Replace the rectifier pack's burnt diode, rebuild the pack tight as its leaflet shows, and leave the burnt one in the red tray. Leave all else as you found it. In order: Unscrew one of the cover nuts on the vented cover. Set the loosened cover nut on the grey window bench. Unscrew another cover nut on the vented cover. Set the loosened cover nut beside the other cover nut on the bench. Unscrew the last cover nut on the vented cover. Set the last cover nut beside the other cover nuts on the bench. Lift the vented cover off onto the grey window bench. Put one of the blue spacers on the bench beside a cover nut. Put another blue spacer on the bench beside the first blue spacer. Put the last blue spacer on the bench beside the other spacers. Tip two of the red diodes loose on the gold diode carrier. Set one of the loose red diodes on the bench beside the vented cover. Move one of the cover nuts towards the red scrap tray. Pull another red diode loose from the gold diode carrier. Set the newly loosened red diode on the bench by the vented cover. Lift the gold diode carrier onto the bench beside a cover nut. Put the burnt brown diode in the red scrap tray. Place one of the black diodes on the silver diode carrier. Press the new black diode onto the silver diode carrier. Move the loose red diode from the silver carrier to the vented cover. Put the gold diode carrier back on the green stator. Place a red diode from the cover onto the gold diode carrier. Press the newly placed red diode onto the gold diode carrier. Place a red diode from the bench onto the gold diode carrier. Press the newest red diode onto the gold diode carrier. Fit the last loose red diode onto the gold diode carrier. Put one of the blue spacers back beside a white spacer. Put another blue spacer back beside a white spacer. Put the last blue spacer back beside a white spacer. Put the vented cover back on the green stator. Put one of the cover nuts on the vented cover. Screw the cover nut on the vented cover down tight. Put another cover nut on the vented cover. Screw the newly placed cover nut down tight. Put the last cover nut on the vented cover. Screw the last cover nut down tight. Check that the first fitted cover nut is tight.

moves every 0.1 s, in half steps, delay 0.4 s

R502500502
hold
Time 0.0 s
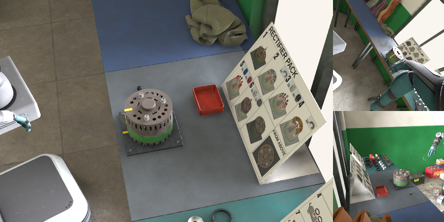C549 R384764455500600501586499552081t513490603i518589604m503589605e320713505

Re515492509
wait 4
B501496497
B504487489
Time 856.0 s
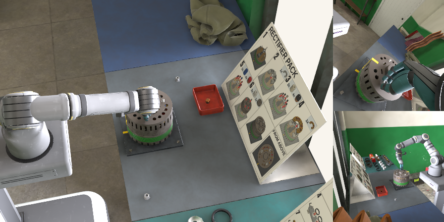C549 R476786488498600500505500600006t512530605i520548605m505548605e404722441

R500498502500566500500t502504499i499500500
R502498502500566500500t502506499i499499500
R500500500500568500500t503510497i499496499m500496498
R500502500500568500500t504516494i499493497m499494497
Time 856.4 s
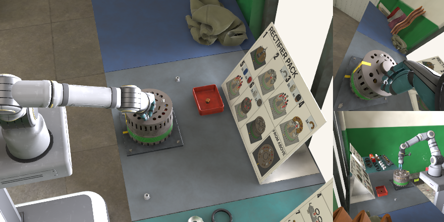C549 R476786488499600501547500588006t511529605i520547605m505548605e393714448

R500502500500568500500t504515495
R500502502500566500500t504512496i499494498m499495498e476490545
R500500502500566500500t504514495i498493498m500494498
R500500502500566500500t504516494i498492497m500493497
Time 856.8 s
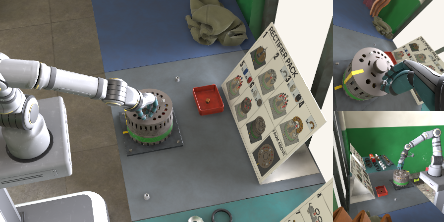C549 R476785488499600501580500560008t511528605i520548605m506549605e385707460

R500500502498568502500i498491497
R500500502498568500500t504515495m500493497
R502500502498568500500t505513495i498492497m500494497
R502500502498568498500
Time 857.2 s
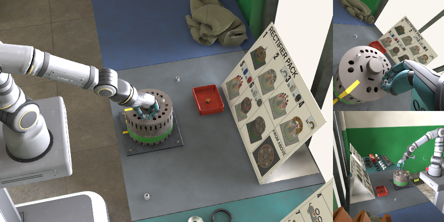C549 R476786488500600502598500521006t511530604i520548605m505548604e380705470

R502498502500568500500t505512496
R502498502500568500500e532500523
R502498502498568500500t504514495m500493497
R502498502498568500500i498491497
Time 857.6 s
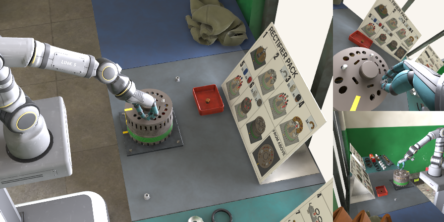C549 R476786487500600502597500478005t511531604i521549605m505549605e381704473

R502500502498568500500
R502500502498568500500e530510577
R502498502498568500500
R502496502498568500500
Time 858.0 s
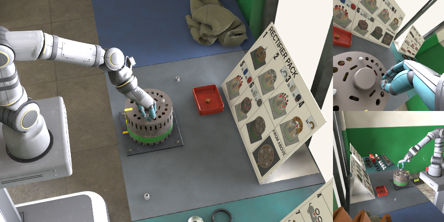C549 R476786487501600501579500439006t512531604i520549605m505549604e387704478

R502498502500568500500t505513495
R502498502500568500500t505512496
R502498502500566500500m499494497
R502498500500566500500t504511497m499494498
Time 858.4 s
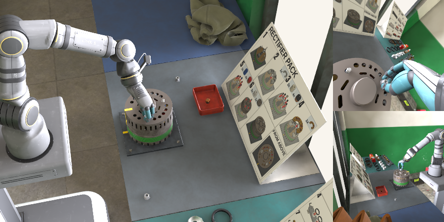C549 R475786487501600500545500411006t512531604i521549606m506549605e393706491

R502498500500568500500i498492497m500495498
R502498500500568500500t502510496
R502498500500568500500t501509497m500497499
R502498500500564500500t499508497i498495498m500498499
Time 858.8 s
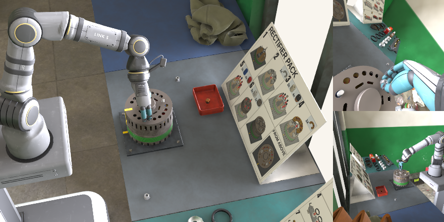C549 R475786487501600500503500400006t513530604i521549606m505548604e399711505

R502498500500554500500t499507498
R502498500500542500500t499508497
R500498500500524500500
Rt500507498
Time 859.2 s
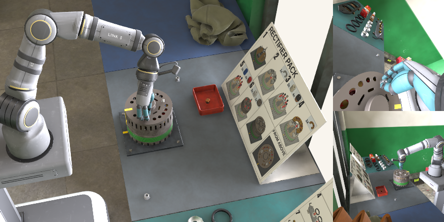C549 R475786487501600499461499408005t515531604i521549606m505548605e408719512

Rt500508497m500496498
Rt500511497i498492498m500495498
Rt500512495i498492497
Rt500510497i499493498
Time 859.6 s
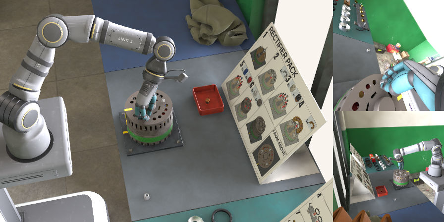C549 R475786488501600498436499423005t514531604i520550606m505548605e414724514

Rt500503499i500498499m500499499
Rt500499500i500501500m500501500
Rt500498500i499502500m500502500
Rt500498500i499502500m500502500
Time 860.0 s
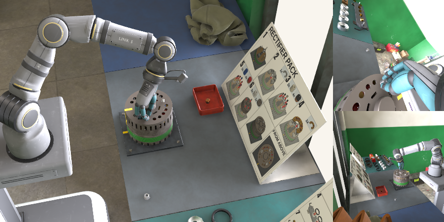C549 R475786488501600499436499423006t514530604i521551606m505549605e414724514

Rt500497500i499502500m500503500
Rt500495500i500505499m500506500
Rt499495500i500505499
Rt499496500i500503499
R502500498i500501500
Rt499498500i500499500
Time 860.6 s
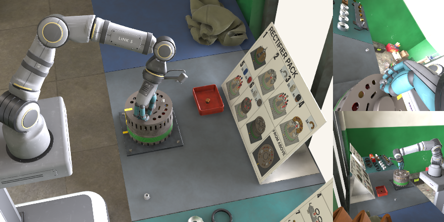C549 R475786488501600499436499423012t514528604i520553606m505551605e414724514

hold
hold
hold
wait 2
R500500498
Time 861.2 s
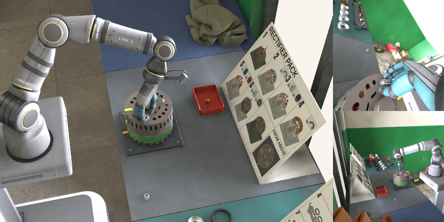C549 R475786488501600499436499423021t513522604i520556605m505556605e414724514

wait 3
R502494498502496500500
R502488498502488500500
R500484498500476500500e481480490
R500484498500460500500
R500488498500432500500
R500494498500406500500e430448465
R498498498500390500500
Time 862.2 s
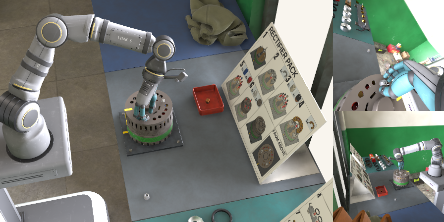C549 R475784487501600499439500421021t513522604i520556605m505556605e413723514

R500498498500384500500
R500500498500384500500e432444382
R500500500500384500500
R500502500500384500500
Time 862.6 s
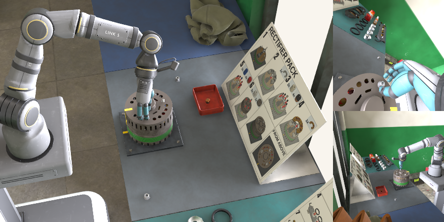C549 R475783487501600500481500402021t513522604i520556605m505556605e404716511

R500502500500384500500e468500320
R502502500502386498500
R502498498502386498500
R502498498502386498500
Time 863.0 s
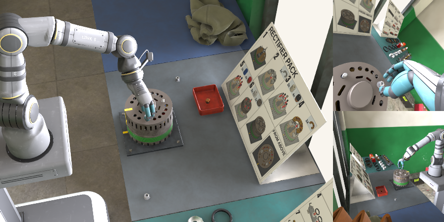C549 R476782487501600500553500415021t513522604i520556605m505556605e391706490

R502498498500384500500
R502498498500384500500
R502500498500384500500
R502500498500384500500
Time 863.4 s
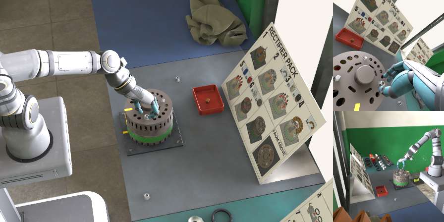C549 R476783487500600501596500474021t513522604i520556605m505556605e386708459

R504502498500384500500
R504502500502382500500
R502502500502382500500
R502500500500382500500e599580508
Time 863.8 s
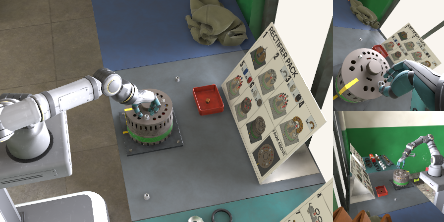C549 R476782488500600501589500545021t513522604i520556605m505556605e388726432

R502500500500384500500
R502500502500384500500
R502500502498384500500e598522558
R502500502498382500500e589500569
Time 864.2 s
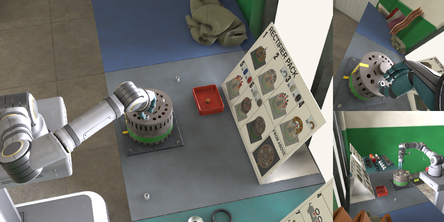C549 R476782488499600501534499594021t513522604i520556605m505556605e402749421

R502500500498382500500e572462577
R502498500498384498500e555434583
R502494500498390498500e539422585
R500496500498410498500e523428572
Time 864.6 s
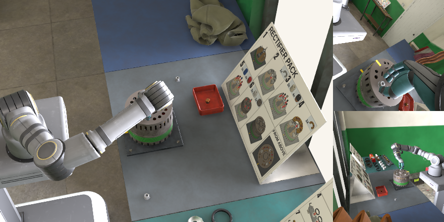C549 R476783488498600501461499592021t513522604i520556605m505556605e420757428

R500500500498436498500e508438558
R500506498500460498500e502458536
R500510498500476500500
R500510500500488500500e501488510
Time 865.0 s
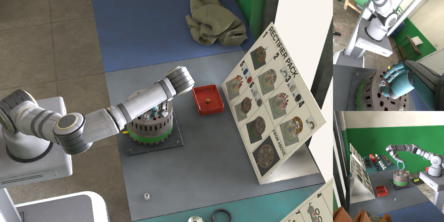C549 R475783488498600500410498543021t513522604i520556605m505556605e431749443

R500510500
hold
hold
hold
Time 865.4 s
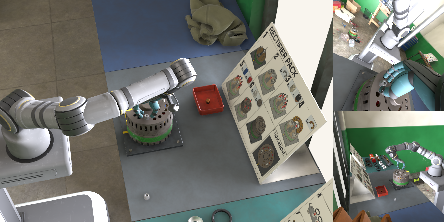C549 R475785488498600500402499519021t513522604i520556605m505556605e433741450

R502500500e497492506
R502502502t500502500i500498500m501498500
Rt500504500i500496500m501496500
R500500500t500504500
Rt500504500i500496500m500496500
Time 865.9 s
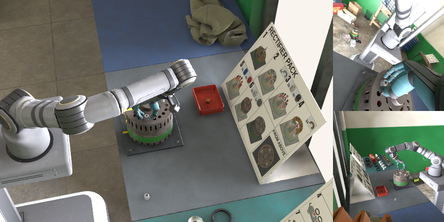C549 R475786488499600499402499518021t513522604i520556605m505556605e433740451

Rt500504500i500496500m500496500
Ri500496500
Rt500501500i499500500m499500500
Rt501506498i499497499m499497499
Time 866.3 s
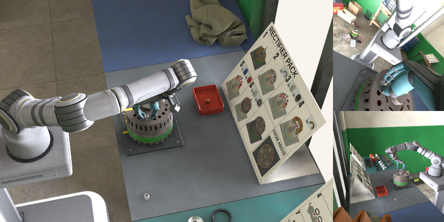C549 R475786488499600499402499518014t513526604i520553605m506552605e432739452

Rt501513495i498494497m499494497
Rt501514494i499492497m500493496
Rt501510497i499494498m500495498
Rt501510497m500494498
Ri498494498
Rt501512496m500493497
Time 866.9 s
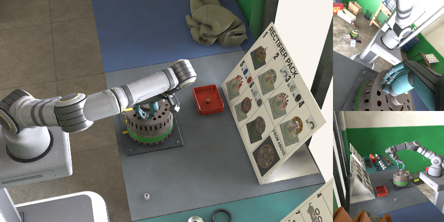C549 R475786488499600499402499518006t513530604i520550605m505549605e432739452

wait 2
R500500500500512500500
R500500500500526500500
R500500500500544500500
R502500500498558500500
R502498500498566500500i499493498
R500500500500568500500t501513495m500493497
R500500500500568500500t501514495i499492498m500492497
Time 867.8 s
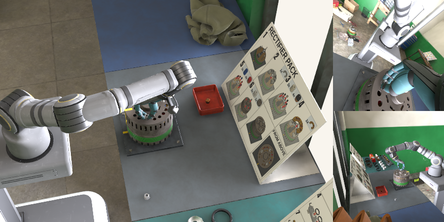C549 R475786488499600500403499525007t513530604i520550605m505549605e432739451

R500498500500568500500t501515494i498492497m499491496
R500498500500566500500t502517494i498492497
R500500500500566500500t502517493
R502500500500566500500m500491495
